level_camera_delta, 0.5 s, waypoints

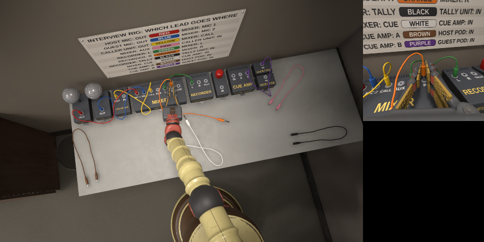R -58 1200 434, -5 13 99, 100 0 5, 12. Base. Camera 1294, -1 98 21, 100 1 0

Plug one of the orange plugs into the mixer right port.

R501514497499500500488 B500500500
